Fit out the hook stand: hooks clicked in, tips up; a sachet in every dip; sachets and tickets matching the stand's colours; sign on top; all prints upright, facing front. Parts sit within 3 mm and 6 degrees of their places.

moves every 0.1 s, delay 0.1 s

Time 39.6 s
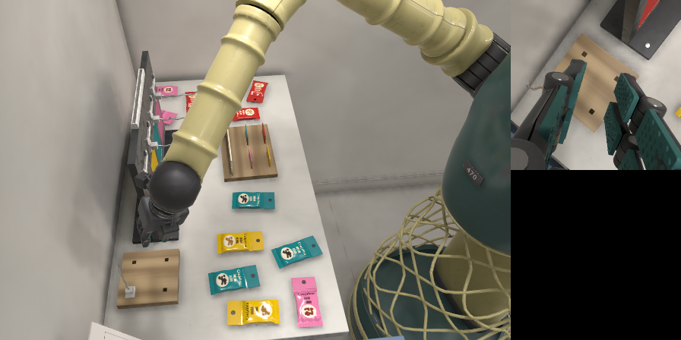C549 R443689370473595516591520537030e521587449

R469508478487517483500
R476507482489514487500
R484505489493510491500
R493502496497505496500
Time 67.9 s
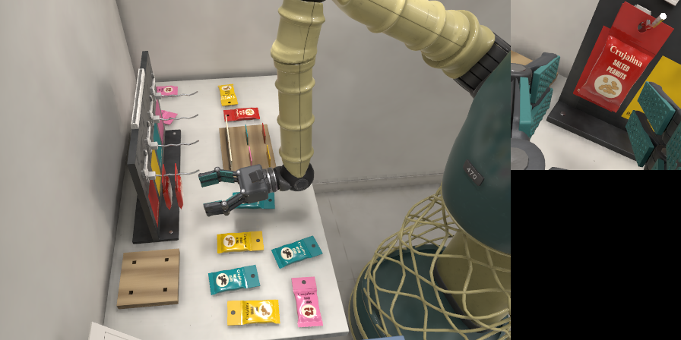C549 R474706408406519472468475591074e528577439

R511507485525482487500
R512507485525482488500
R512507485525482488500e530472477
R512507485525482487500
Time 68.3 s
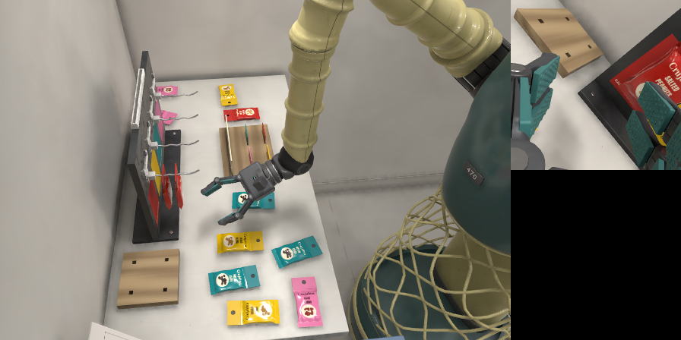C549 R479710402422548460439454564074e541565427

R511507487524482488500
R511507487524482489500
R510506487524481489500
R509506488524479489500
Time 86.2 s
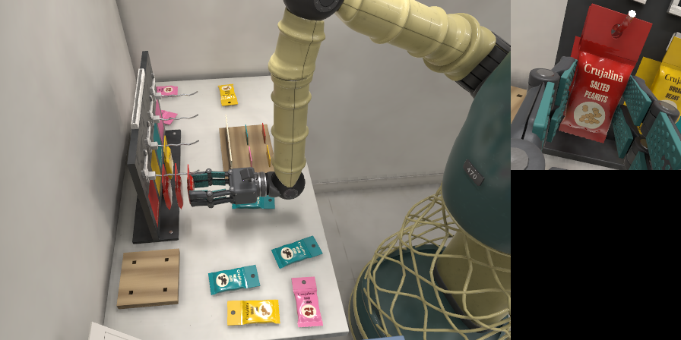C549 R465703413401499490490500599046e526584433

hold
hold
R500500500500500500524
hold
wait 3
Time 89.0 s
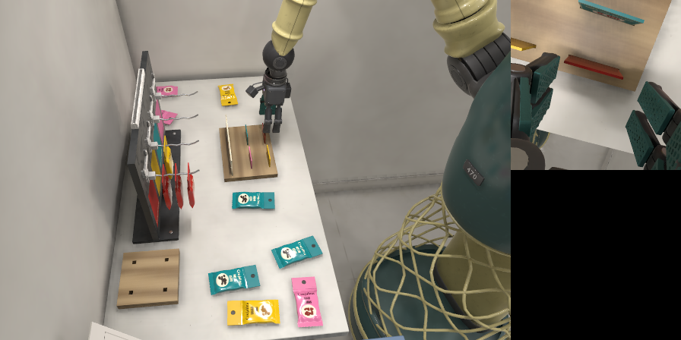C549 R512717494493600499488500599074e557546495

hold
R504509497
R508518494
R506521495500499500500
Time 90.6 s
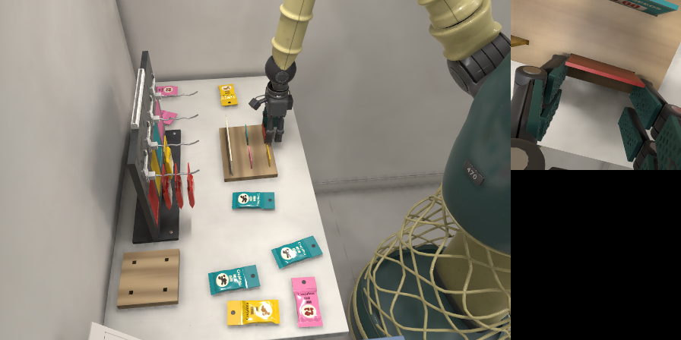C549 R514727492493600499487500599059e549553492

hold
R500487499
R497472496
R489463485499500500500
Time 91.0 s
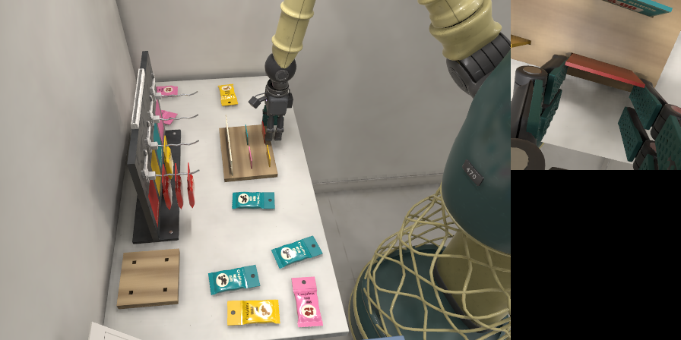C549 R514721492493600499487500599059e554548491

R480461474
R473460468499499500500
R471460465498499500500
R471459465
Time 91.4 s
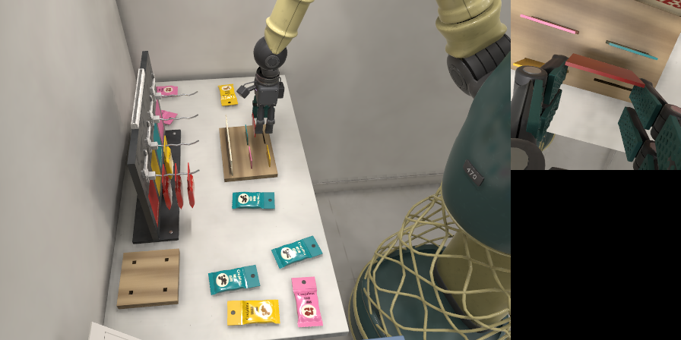C549 R503704479493600498486501599059e563540486

R471459465498499501500
R470461464498499501500
R470463464498499500500
R469464462498500500500
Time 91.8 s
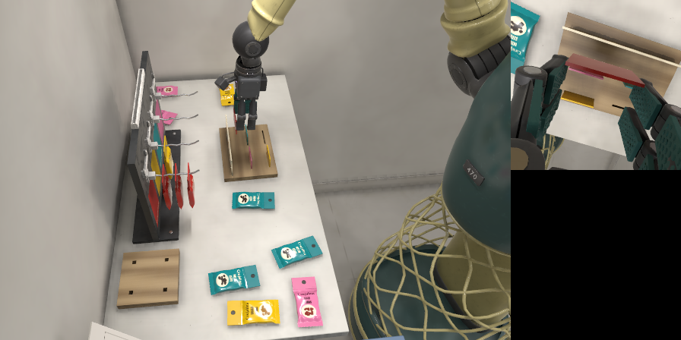C549 R488684461492600495485503599059e568535479

R468466461
R467469460
R466473458
R465477458500501501500
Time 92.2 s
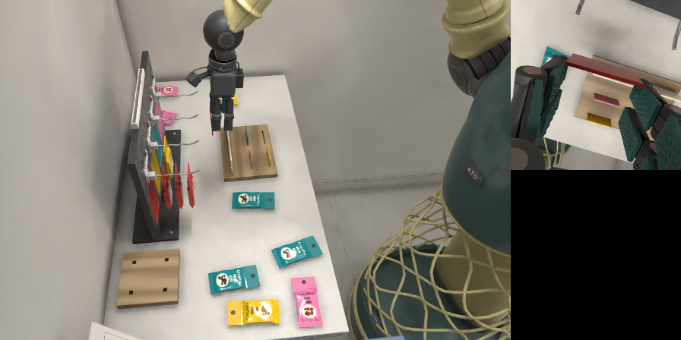C549 R476672446492600495486504599059e567535469

R464480457501501501500
R463483455502501500500
R463486454502502500500
R464488456501502500500
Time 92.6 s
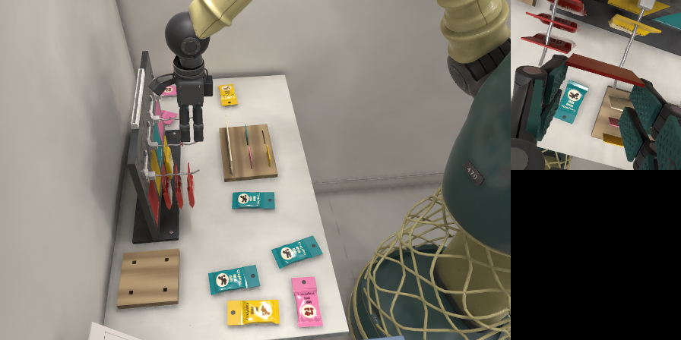C549 R457664424493600498488501599059e560540453

R467489460501501500500
R474491469501501501500
R483495479501501501500
R492497489
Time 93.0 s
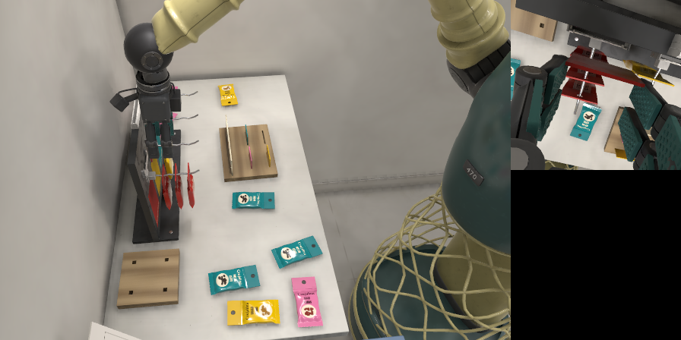C549 R448661412493600500490499599059e554547442

hold
hold
hold
hold
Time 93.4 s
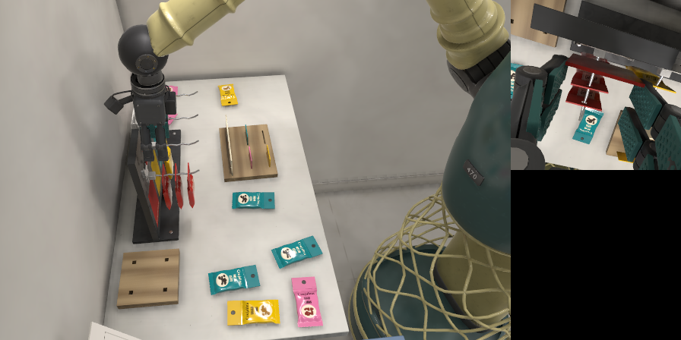C549 R447661411493600500490500599059e553547442

hold
R496501500
R492502499
R491502499
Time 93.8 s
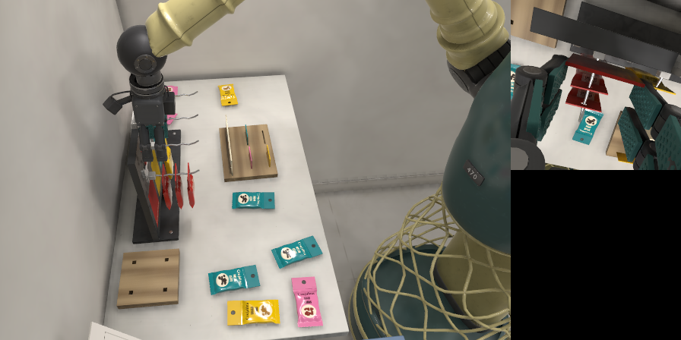C549 R445661411493600500490499599059e552548442

R493502499
R497504499
R500508499
R500511500
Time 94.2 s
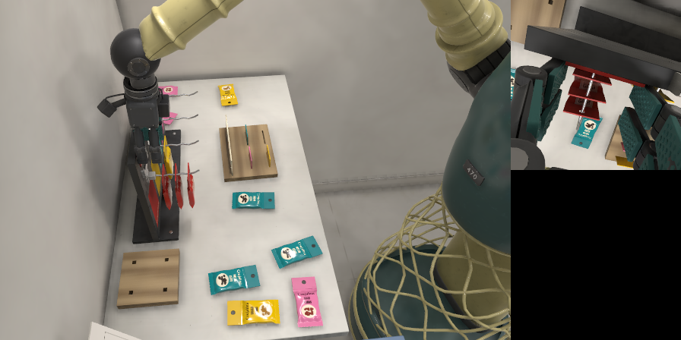C549 R444664411493600500490499599059e550550441

R500512500
R500512500
R500511500
R500507500
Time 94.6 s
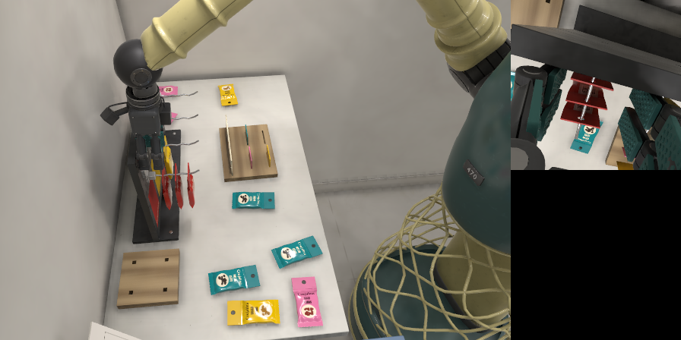C549 R444669411493600500490499599059e548552441

hold
hold
R500500500500501499514
R500500500500501499513
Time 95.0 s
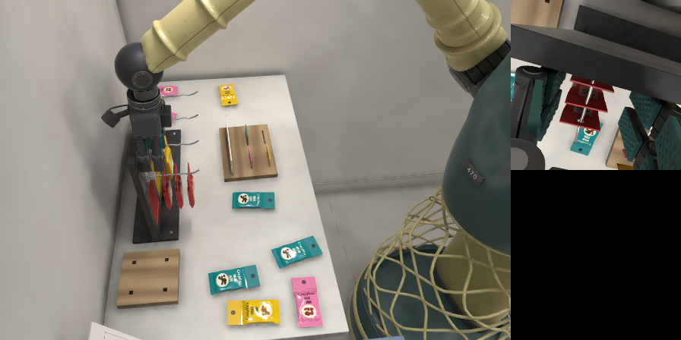C549 R444669411493600500490500600067e548552441

R500500500500500500500
hold
R508499502
R521500506
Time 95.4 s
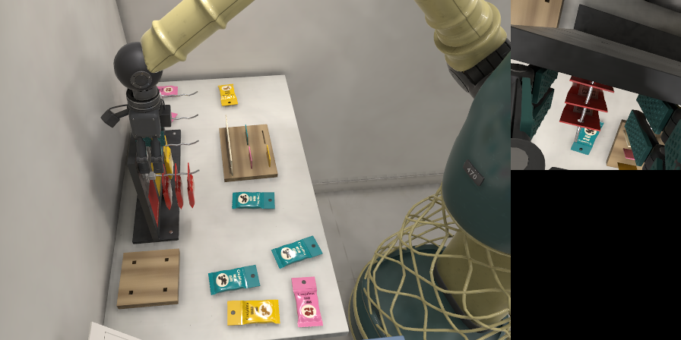C549 R446670412493600499490500600072e549552441

R532503517501499501500
R538510531502498502505
R540516539502498502500
R540519542502498502500
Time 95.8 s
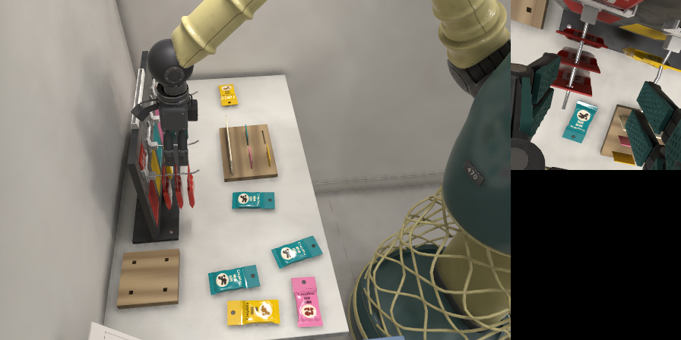C549 R462675426490599501488497599077e558543446

R540520541502498502497
R541521539502498501500
R542524538
R541528536501499500500
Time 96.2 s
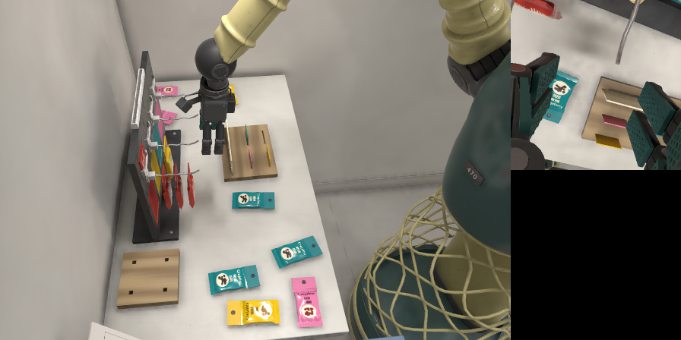C549 R478683441488599503485495599074e564537454

R541531534500500500500
R541532532499500499500
R540534531499501498500
R539537529499502497500
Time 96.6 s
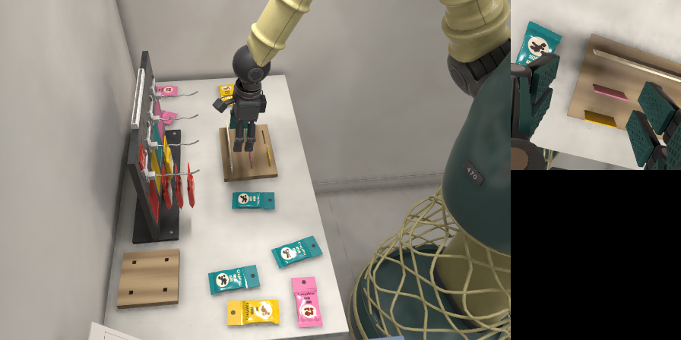C549 R496698456488599502485497599074e563537462

R538537527499501497500
R538536525499501497500
R533531522499501498500
R523522516499501499500
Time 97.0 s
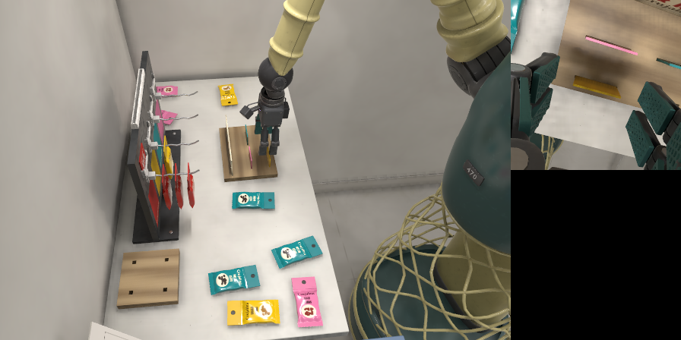C549 R512713467492600500487499599074e556542471

R514513509
R506504503500500499500
R502500500
hold
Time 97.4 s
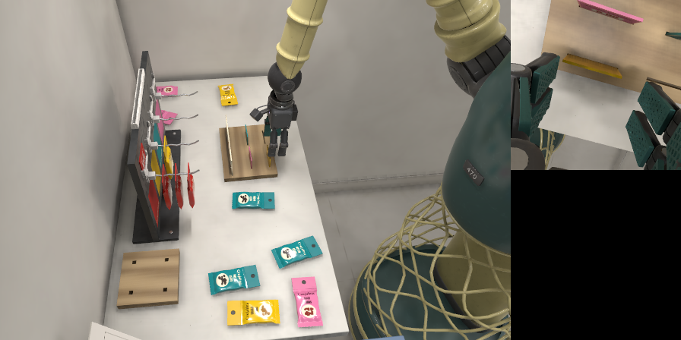C549 R515717469493600499487500599074e555544473

hold
R504509496
R508517493
R506521495
R502519498
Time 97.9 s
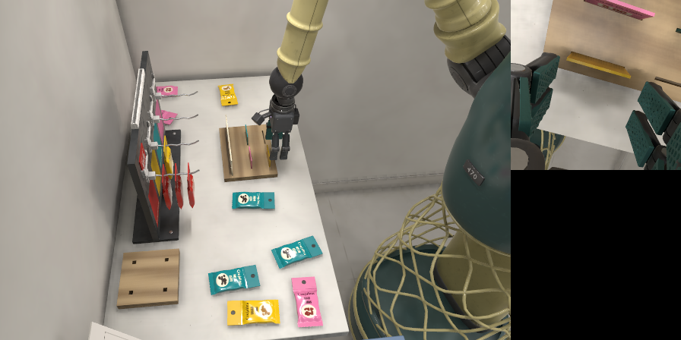C549 R518723467493600499487500599074e550548470

R500512500
R500505500
R500501499
hold
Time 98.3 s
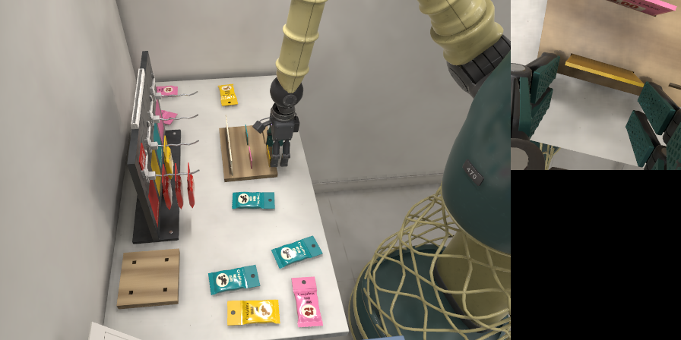C549 R518726467493600499487500599074e546551470

R500500500500500500482
hold
hold
hold
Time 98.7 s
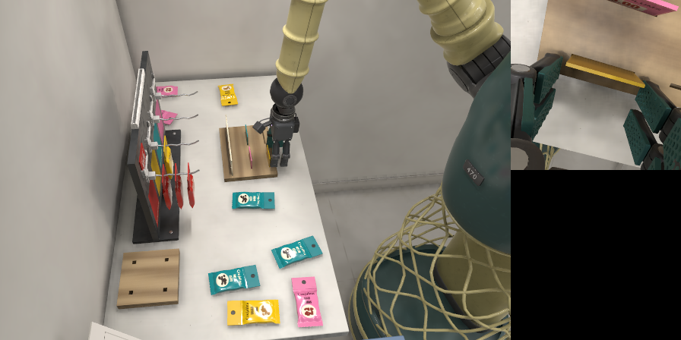C549 R517726467493600499487500599059e546551470

hold
hold
R499485499500500500495
R496470498500500501500
R485460494499500503500
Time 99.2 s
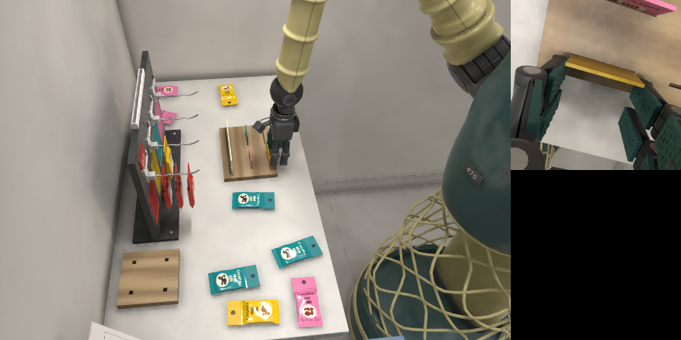C549 R517722467493600499487500599059e552546471

R472456489498500504500
R463455487498500504500
R460454487497500505500
R460453486497501505500
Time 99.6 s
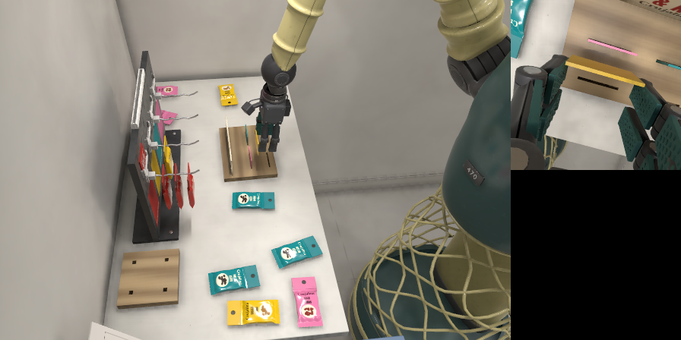C549 R504703463487599496487502599059e565537474

R460453485497501505500e520489509
R458456484498500504500e513493506
R456459483e506497500
R454463481
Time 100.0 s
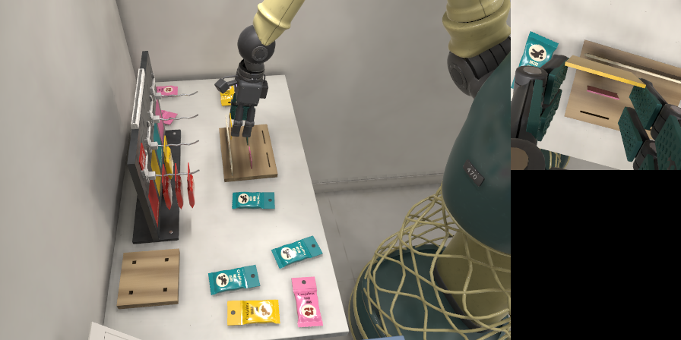C549 R484681455481598493488505599059e571533476

R452465478500501500500
R451470476501501498500
R450475475503501495500
R450480474503501494500
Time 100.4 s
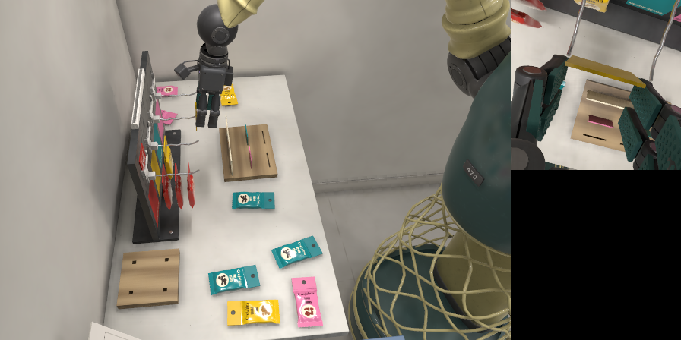C549 R462667445485599495489503599059e564537468

R452482475503501494500
R464487481502500496500
R477491487502500498500
R489495494501500499500
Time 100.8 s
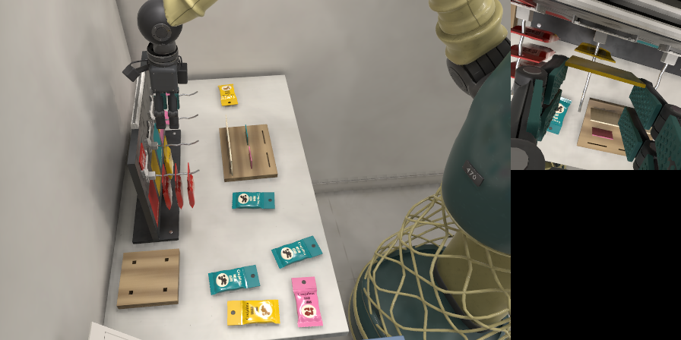C549 R447662437493600499490500599059e553545459

hold
hold
hold
hold
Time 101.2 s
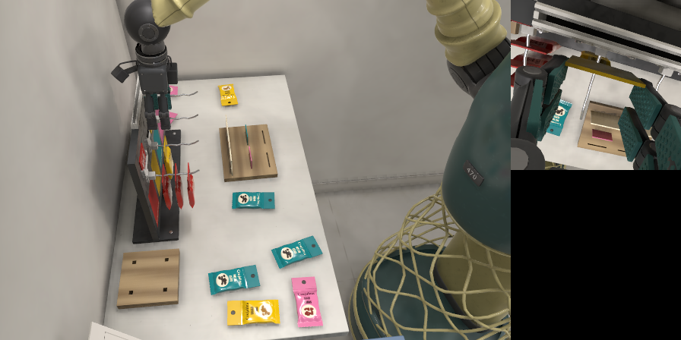C549 R445661436493600499490500599059e552546458

hold
R495501500500500502500
R490503500499500504500
R490504499
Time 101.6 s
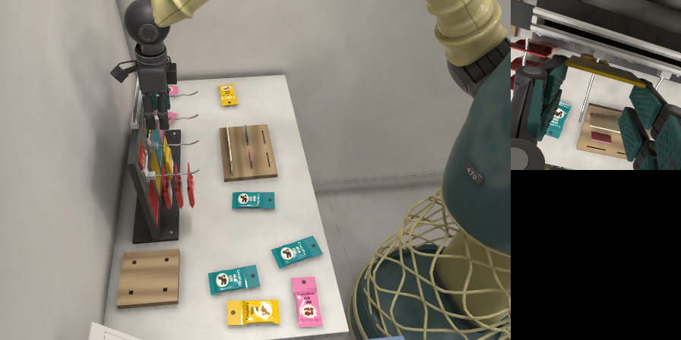C549 R443662436491600499490500599059e552547458

R493503499
R497504499
R500507499
R501510500
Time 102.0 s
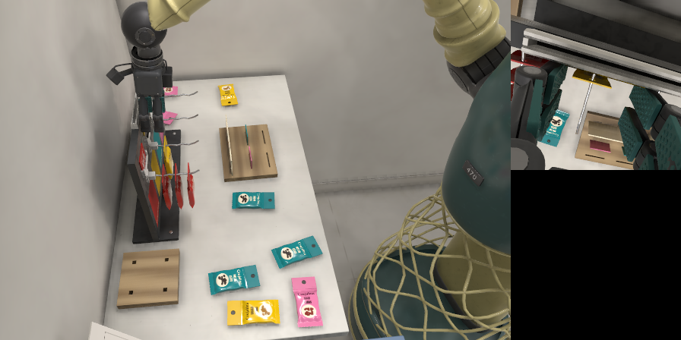C549 R441664436490599498490500599059e550548458

R500512500
R500512500
R501511500
R501506500
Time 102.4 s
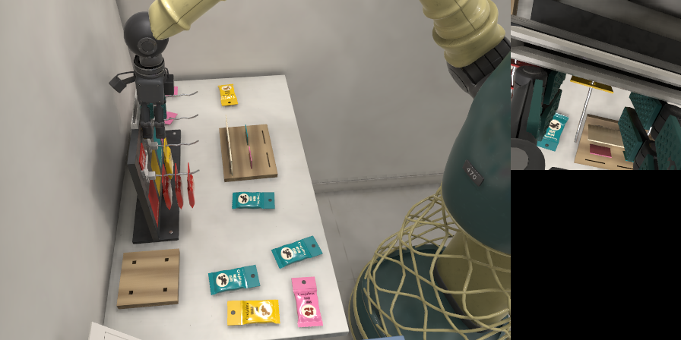C549 R441669436490599499490500599059e548550458

hold
R500500499
hold
R500500500500500500515
R500500500500500500513
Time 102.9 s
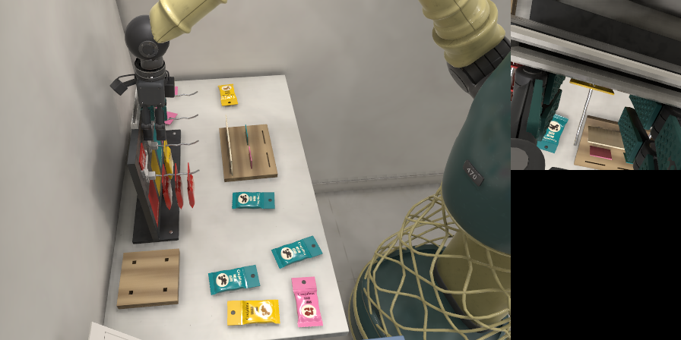C549 R441670436490599499490500599061e548550458

hold
hold
R503499500
R514499506
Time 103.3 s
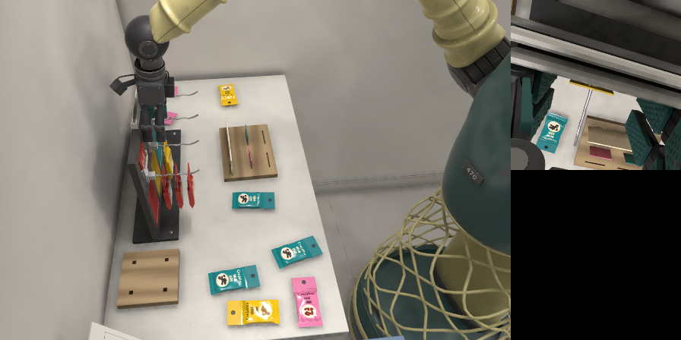C549 R441670436490599499490500599072e548550458

R527501514501500500500
R535507528502500501500
R538514540503500501505
R538519545503500500500
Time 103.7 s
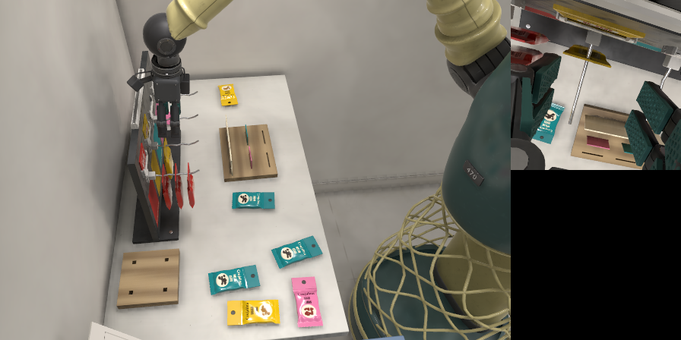C549 R455673447488599501490498599076e556543462

R539522546503500500500
R539526544503500500497
R539529540
R538534537500500499500
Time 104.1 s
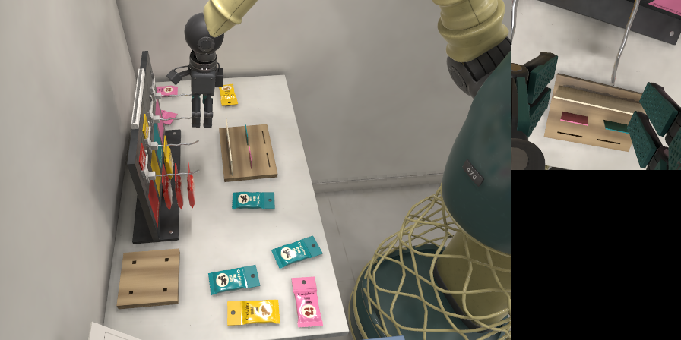C549 R472684467488599504490494599074e561539470

R538538535499499498500
R538541532499499498500
R538542529499500498500
R536541527498499497500
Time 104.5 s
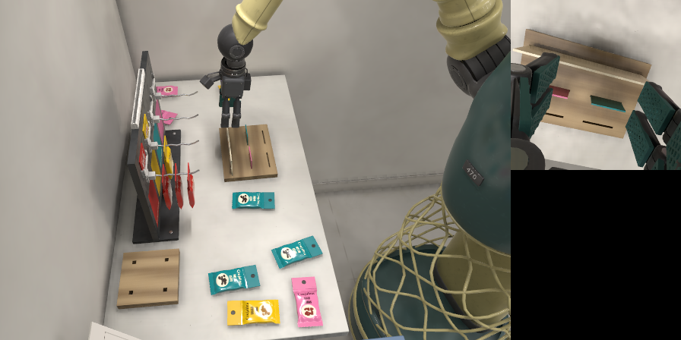C549 R487700480490599502489497599074e558543482

R533539525
R526531520499500498500
R519520513499500499500
R509508505
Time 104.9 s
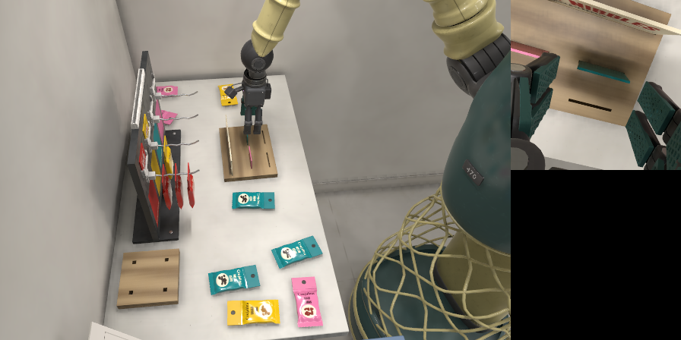C549 R500716490493600499488500599074e554549491

R504502501
hold
hold
R499510500500500499500
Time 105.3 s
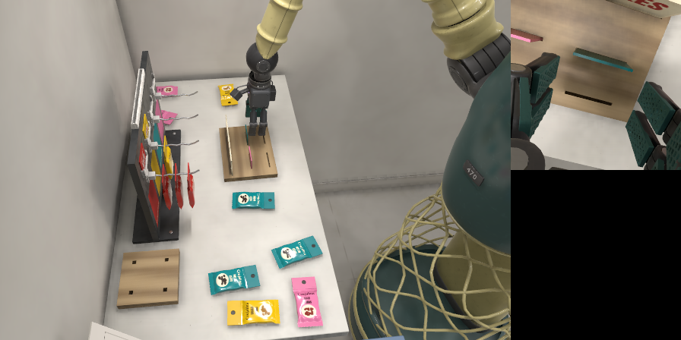C549 R501717490493600499488500599074e553549492

R500520500
R500523500
R500518499
R501510499
